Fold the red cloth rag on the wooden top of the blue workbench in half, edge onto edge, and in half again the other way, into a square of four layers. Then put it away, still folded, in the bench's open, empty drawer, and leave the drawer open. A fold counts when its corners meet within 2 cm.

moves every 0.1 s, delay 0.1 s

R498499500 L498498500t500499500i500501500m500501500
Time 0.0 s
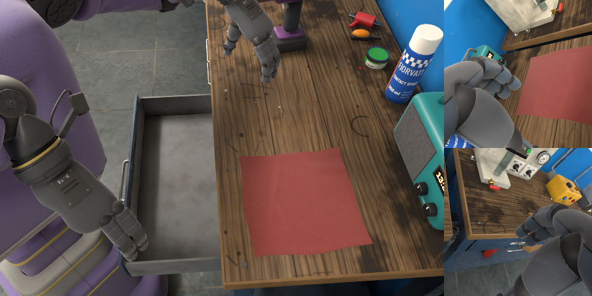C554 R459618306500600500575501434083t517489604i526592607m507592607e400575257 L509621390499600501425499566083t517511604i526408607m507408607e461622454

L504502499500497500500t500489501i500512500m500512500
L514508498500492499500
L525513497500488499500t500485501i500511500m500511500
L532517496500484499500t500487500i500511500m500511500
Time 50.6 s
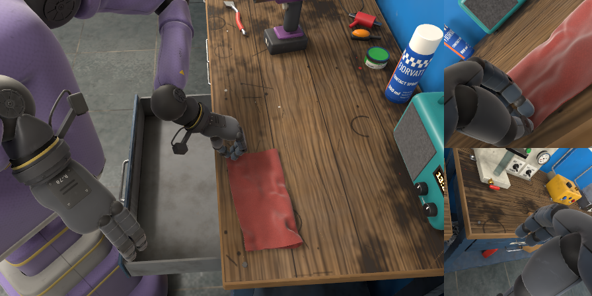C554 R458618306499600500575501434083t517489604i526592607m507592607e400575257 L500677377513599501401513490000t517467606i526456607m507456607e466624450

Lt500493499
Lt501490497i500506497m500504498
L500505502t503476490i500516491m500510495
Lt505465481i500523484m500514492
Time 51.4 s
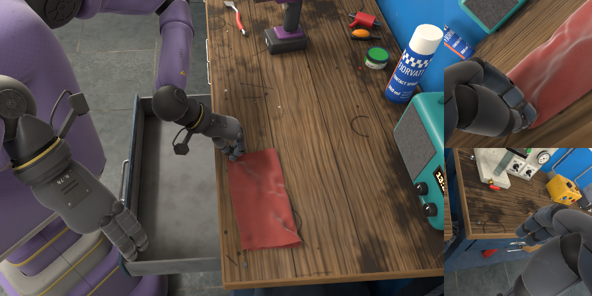C554 R459618306499600500575501434083t517489604i526592607m507592607e400575257 L501677377514599501401514490000t517461605i526460606m507460606e466624450

hold
Li500522484
L500503501
hold
hold
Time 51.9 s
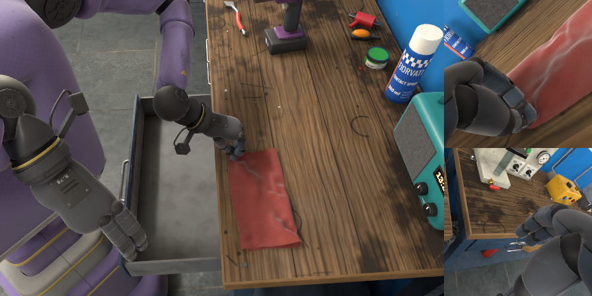C554 R459618306499600500575501434083t517489604i526592607m507592607e400575257 L501677377514599501401514490000t517461605i526461606m507461606e466624450

L499501501
L499498501
L499496501
L499495501
hold
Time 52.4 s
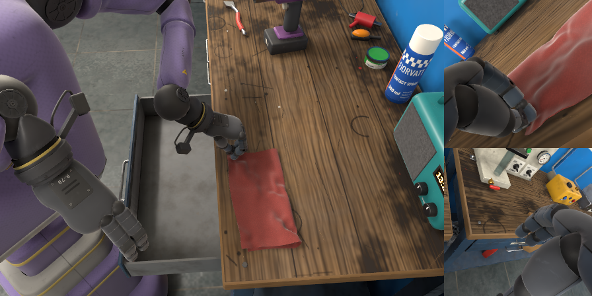C554 R459618307499600500575501434083t517489604i526592607m507592607e400575257 L501676378513599501401513490000t517461605i526461606m507460606e466623450

hold
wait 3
Lt500503500i500496500m500496500
L498498500t500505501i500493501m500493501
L498497500t500510501i500488501m500488501
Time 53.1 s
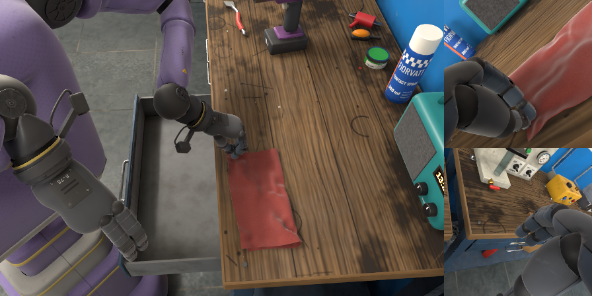C554 R459618306499600500575501434083t517489604i526592607m507592607e400575257 L501676378513599501401513490000t517464606i526456607m507456607e466623450

L499497500t500516500i500484500m500487500
L499496500t500516499i500485499m500485499
L499495500t500511499i500490499m500490499
L499494500e504494500
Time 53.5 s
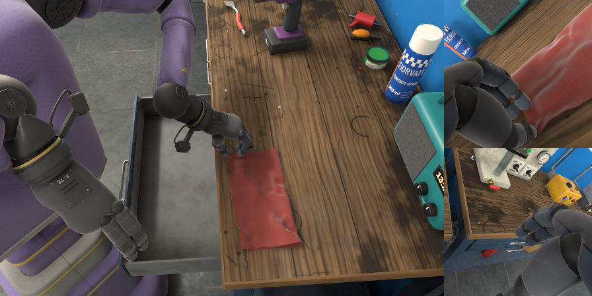C554 R459618306499600500575501434083t517489604i526592607m507592607e400575257 L501675378513599501401513490024t517479606i526440606m507440606e466623450

L501492501500500503500e507490500
L503489500500500506500
L505486499499500507500
L506485498499500507500
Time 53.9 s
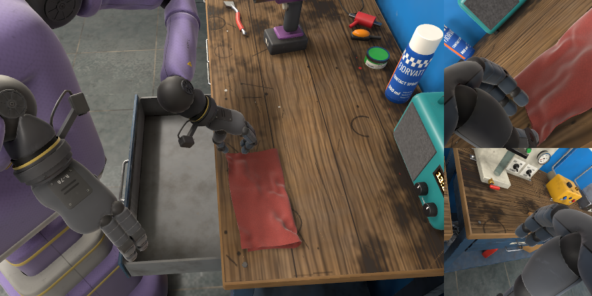C554 R459618306499600500575501434083t517489604i526592607m507592607e400575257 L503671378506600501401506489028t517481605i526438606m507438606e469618450

L503490498
hold
hold
hold
L497503502500500497500t500495500i500505500m500505500
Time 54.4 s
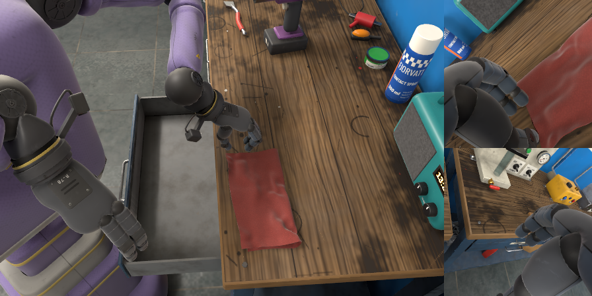C554 R459618306499600500575501434083t517489604i526592607m507592607e400575257 L504669377503600500401503489028t517482605i526438606m507438606e471617450

L496508503501500495500
L495509503501500494500t500495500i500505500m500505500
L494508502500500494500t500501500i500501500m500499500
L495507501500500495500t501492498i500506498m500503499
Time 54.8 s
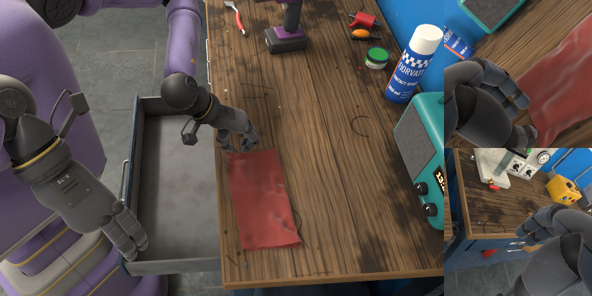C554 R459618306499600500575501434083t517489604i526592607m507592607e400575257 L503673378510600501401510490018t517477605i526443606m507443606e468619450

L496506501t500498500i500502500m500502500
L497506501t501490498i500507498m500504499
L498505501500500499500t499501501i500500501m500500501
Lt500491498i500507498m500503500
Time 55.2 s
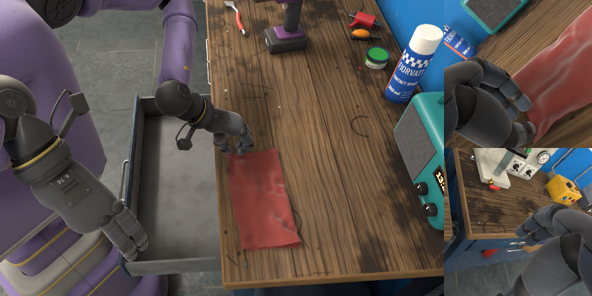C554 R459618306499600500575501434083t517489604i526592607m507592607e400575257 L502676379513599501401513490008t517471604i526447605m507447605e467621450

L498500500t499504501i500498501m500498501
hold
hold
hold
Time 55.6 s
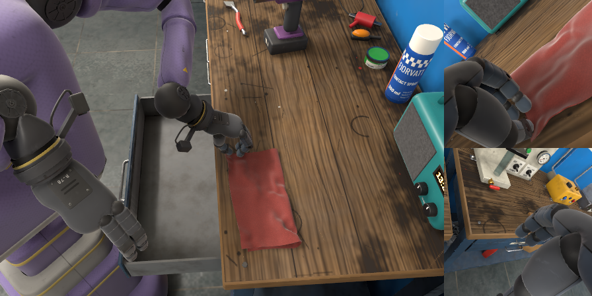C554 R459618306499600500575501434083t517489604i526592607m507592607e400575257 L502677379513599501401513490011t516473605i526446606m507446606e467622450

hold
L498499501
L496501501
L497502500
L498503500
